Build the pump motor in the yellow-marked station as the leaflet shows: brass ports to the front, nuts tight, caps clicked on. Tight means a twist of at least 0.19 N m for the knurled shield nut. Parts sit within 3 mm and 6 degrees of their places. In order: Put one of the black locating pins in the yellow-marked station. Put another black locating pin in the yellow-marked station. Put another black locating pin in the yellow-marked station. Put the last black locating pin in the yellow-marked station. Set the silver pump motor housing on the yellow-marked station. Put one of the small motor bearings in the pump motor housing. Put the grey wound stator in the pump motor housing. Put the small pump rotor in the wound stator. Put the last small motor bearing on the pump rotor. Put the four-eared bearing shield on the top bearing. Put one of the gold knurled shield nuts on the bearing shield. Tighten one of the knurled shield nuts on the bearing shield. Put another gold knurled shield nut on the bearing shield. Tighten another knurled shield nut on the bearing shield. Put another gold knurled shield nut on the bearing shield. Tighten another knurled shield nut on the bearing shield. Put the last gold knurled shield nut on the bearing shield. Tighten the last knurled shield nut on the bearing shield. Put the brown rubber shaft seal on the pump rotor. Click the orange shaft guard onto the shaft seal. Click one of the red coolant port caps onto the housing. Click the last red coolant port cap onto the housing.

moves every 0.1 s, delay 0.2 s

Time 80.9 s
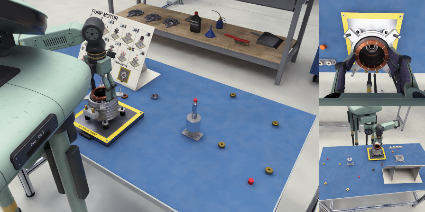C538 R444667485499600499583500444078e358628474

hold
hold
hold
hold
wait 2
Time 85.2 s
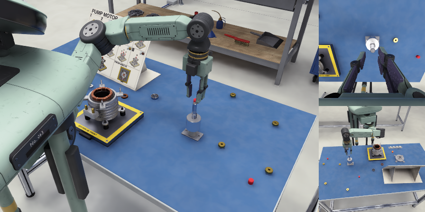C538 R530655465500600500582500443032e446615491

R501509501
R502519501
R502527501
R501529500
R500528500
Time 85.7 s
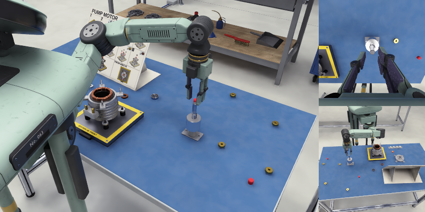C538 R530659466500600501582500443032e446616492

R500522500
R500513500
R500504500
hold
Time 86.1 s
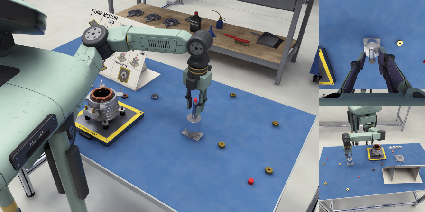C538 R531670466500600500582500443032e446621494

R500500500500500500468
hold
hold
hold
hold
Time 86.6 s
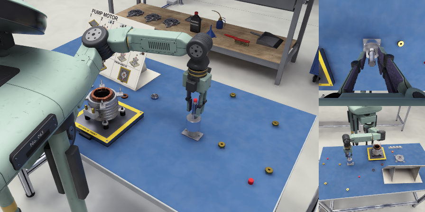C538 R531671466500600500582500443027e446621494

hold
hold
hold
hold
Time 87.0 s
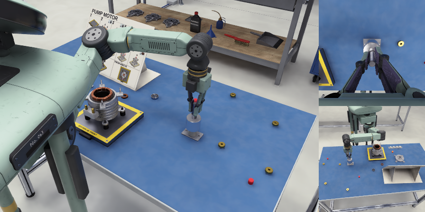C538 R531671466500600500582500443014e446621494

hold
R500496500
R500493500
R500489500
R500486499
R500481499
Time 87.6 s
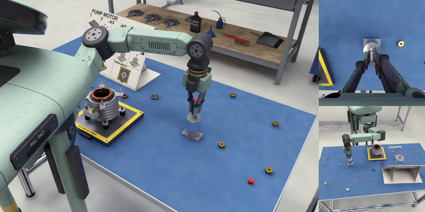C538 R531671466500600500582500443013e446621494

R500474499
R499471500
R495474499
R484478498
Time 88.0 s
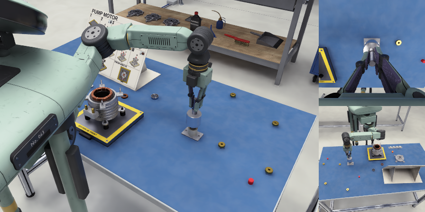C538 R531665466500600500582500443013e446618493

R472478498
R460476499
R453474499
R448474501e455497505
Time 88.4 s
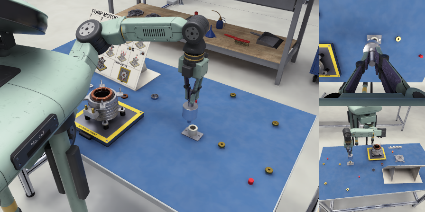C538 R525656465500600500582500443013e441614492

R445474503e453500504
R443476506e451501502
R443477508
R445478510
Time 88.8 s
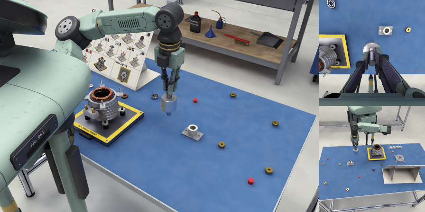C538 R505647465501600501582500443013e423612494

R445478513
R446480516
R445481519e447504486
R445483521e445502480
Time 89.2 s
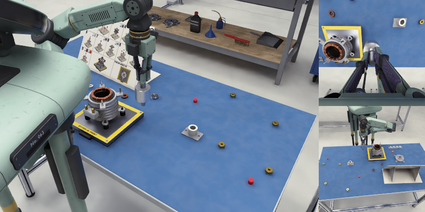C538 R482638469500600501582500443013e402614493

R446485523e444498473
R451490523e449497470
R458495522e457497470
R468499518e469501478
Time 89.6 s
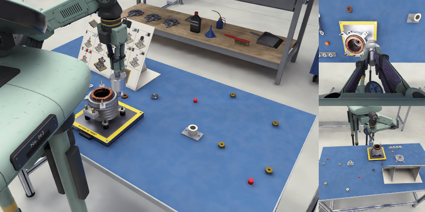C538 R459633477500600500582500443013e381615485

R477504514e478505486
R488512507e485507492
R495520503e487505492
R500518500e490499491
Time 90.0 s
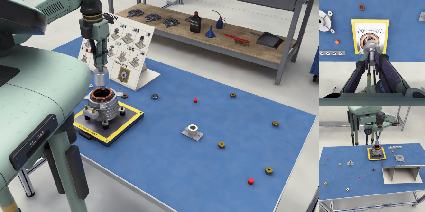C538 R445633485500600500582500443013e367616476

R500513500e492497491
R500504500e496496494
R500499500
hold
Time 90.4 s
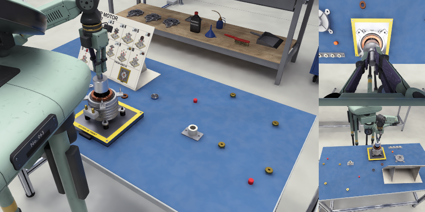C538 R444642485500600500582500443013e362617472

hold
hold
R499502499500500499500
R498508498
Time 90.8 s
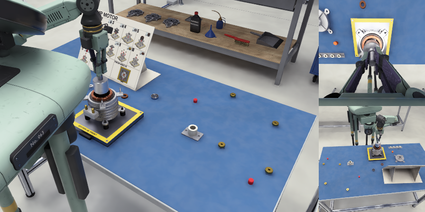C538 R444642486500600500582500443013e362616472

R498513499501500499500
R499513500501500499500
R500513500
R500512499
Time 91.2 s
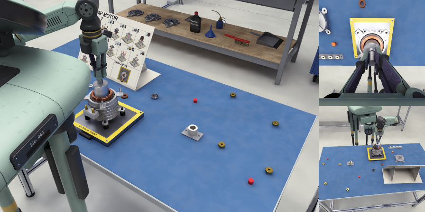C538 R444647485501600501582500443013e360619472

R500512500
R500510499
R500505499
hold
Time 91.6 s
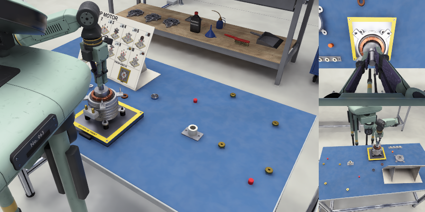C538 R444654485502600501582499443013e359622472

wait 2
R500496500
hold
R500496500
R500496500
hold
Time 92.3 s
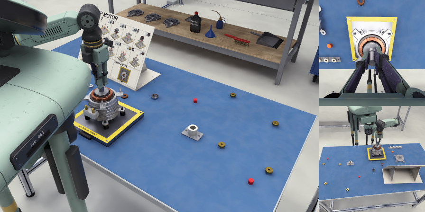C538 R444655485502600501582499443013e358623472

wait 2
R500499500
R500501500
R499502499
R499502499
R500502500
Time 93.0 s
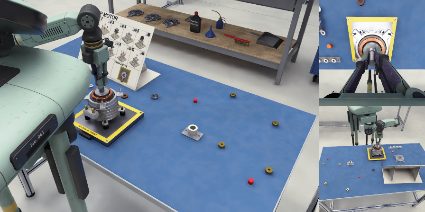C538 R444656486502600501582499443013e358624472

R500502500
R500502500
R500502499
R500503499
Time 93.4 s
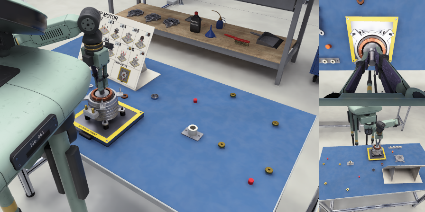C538 R444658485502600501582499443013e358625472

R500502500
R499500500
hold
hold
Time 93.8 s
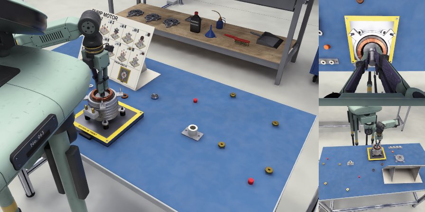C538 R444660485502600501582499443013e357626473

R500497500
R500499501500500500514
hold
R500499500
hold
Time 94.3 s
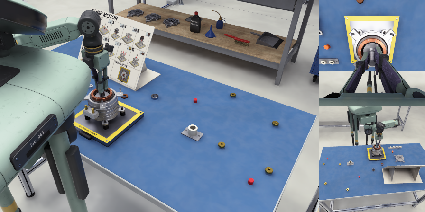C538 R444660485502600501582499443014e357626472

hold
hold
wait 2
R500492500
R500482500
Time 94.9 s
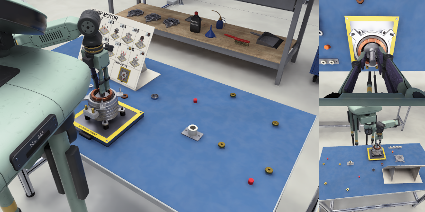C538 R444660485502600501582499443027e357626472

R500471500
R502467501500500501505
R509474507
R517487514
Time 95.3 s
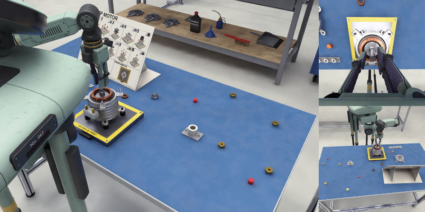C538 R444654485502600501582499443027e358623472

R527504523
R534516528500500500503
R537524530
R539528531500500500503
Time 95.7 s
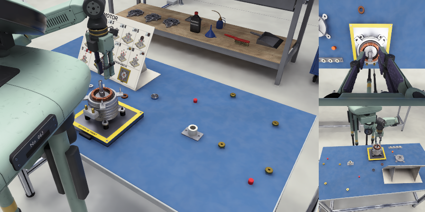C538 R450647491501600501582500443032e366617476

R538531531
R537532530501500500503e532513525
R535533529501500499500
R535534528501500499503
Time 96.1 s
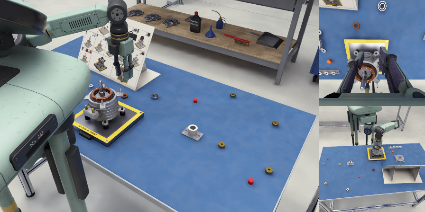C538 R465658503500600500582500443038e379618486

R535535528
R534535527501500500503
R532535526
R528534523
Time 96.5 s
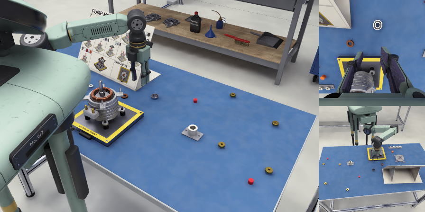C538 R480672515500600500583500443044e393624495

R521528517
R514521511
R506510505
R501503502500500499500
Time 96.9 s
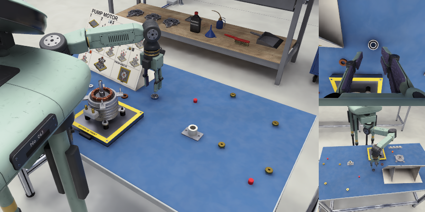C538 R491685525499600500583500444047e405631500

hold
hold
hold
R500505499
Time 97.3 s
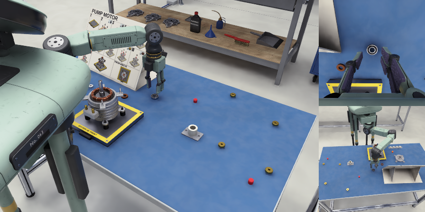C538 R493688526500600500582500443047e406633501

R501511499
R501518499
R501521499
R500519500
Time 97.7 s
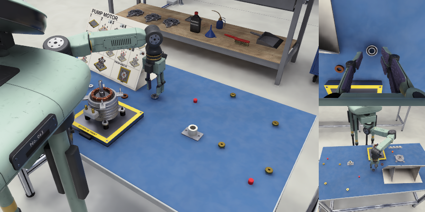C538 R493691526500600500583500444047e406634501

R500514500
R500508500
hold
R500500500
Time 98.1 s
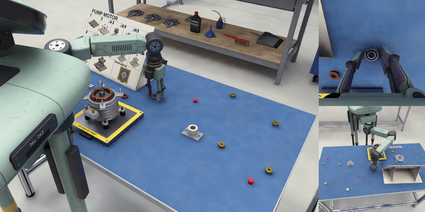C538 R493698526500600500582500443047e406637502

R500500500500500500478
hold
hold
hold
hold
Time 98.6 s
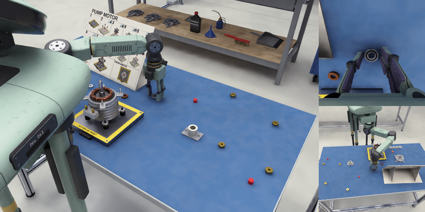C538 R493698526500600500582500443042e406637502

hold
hold
hold
R500490500
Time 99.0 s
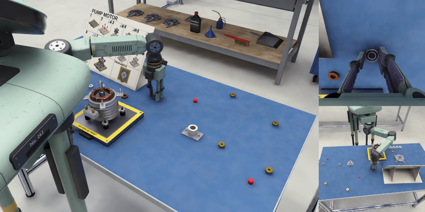C538 R493698526500600500583500443033e406637502

R499479499
R494464496
R489455492
R483449487
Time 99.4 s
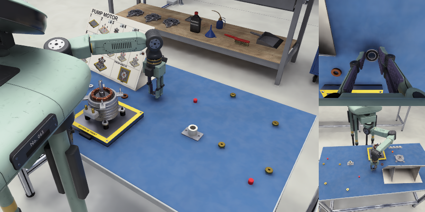C538 R493693525500600500582500443033e406635502

R478450482
R473453478
R469457475
R466460472e471485483
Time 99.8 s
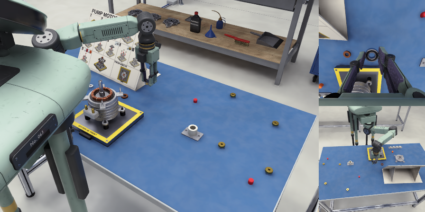C538 R485672520501600501582500443033e400625497

R465464471
R462466469
R461469468
R458472467
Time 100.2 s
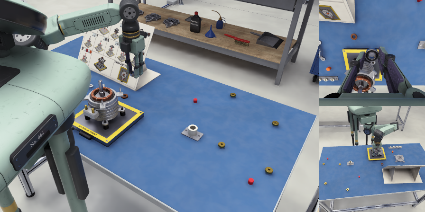C538 R472656508501600501582500443033e387618490

R458477466
R458483466
R460490468
R470501476
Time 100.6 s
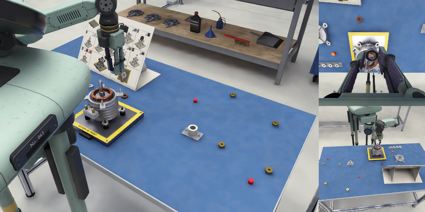C538 R455645494501600501582500443033e373615480

R483509486
R493509494
hold
hold
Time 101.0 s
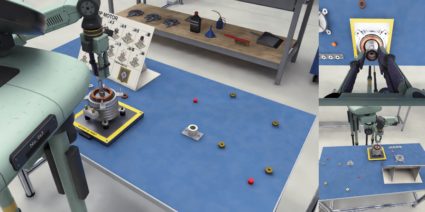C538 R444646485500600500583500443033e361618472

hold
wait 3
R499502500
R499504499
R499506499
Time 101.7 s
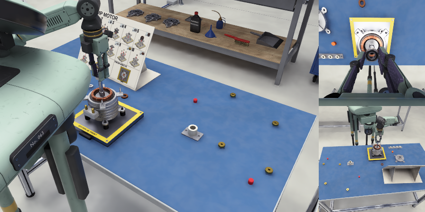C538 R444646485500600500583500443033e361618472

R499506500
R500505500
R500505500
R500506500
